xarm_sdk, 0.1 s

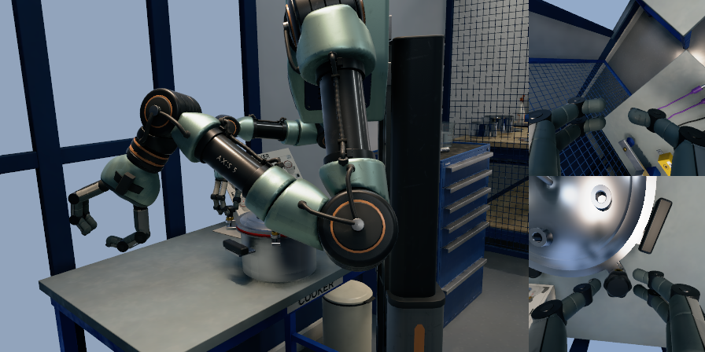R 321 -344 193, 0 0 -100, 49 87 0, 41, tips 0 -29 146, 12 28 147, -12 29 147. L 438 281 319, 58 0 -81, -81 0 -58, 25, tips 0 22 130, 12 -20 131, -12 -20 130. Base. Camera 116 968 556, 7 -98 -20, -100 -7 -4
right.set_servo_cartesian([320.8, -344.4, 193.3, 179.9, -0.1, 150.9])
right.set_gripper_position(276)
right.move_thumb(0.0, -29.4, 145.6)
right.move_index(11.5, 28.4, 146.8)
right.move_middle(-11.5, 29.0, 147.0)
left.set_servo_cartesian([437.5, 281.0, 319.5, -144.5, 0.0, -90.2])
left.set_gripper_position(167)
left.move_thumb(0.0, 21.7, 129.9)
left.move_index(11.5, -20.4, 130.5)
left.move_middle(-11.5, -20.0, 130.1)
base.move(0.0, 0.0, 0.0)

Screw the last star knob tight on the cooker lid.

right.set_servo_cartesian([321.8, -344.6, 193.4, 179.9, -0.2, 179.8])
right.set_gripper_position(279)
right.move_thumb(0.0, -28.6, 145.5)
right.move_index(11.5, 28.8, 146.7)
right.move_middle(-11.5, 29.6, 146.9)
left.set_servo_cartesian([437.7, 281.1, 319.4, -144.4, -0.1, -90.2])
left.move_thumb(0.0, 22.4, 129.9)
left.move_index(11.5, -20.5, 130.4)
left.move_middle(-11.5, -20.1, 130.0)
base.move(-0.1, 0.1, 0.0)
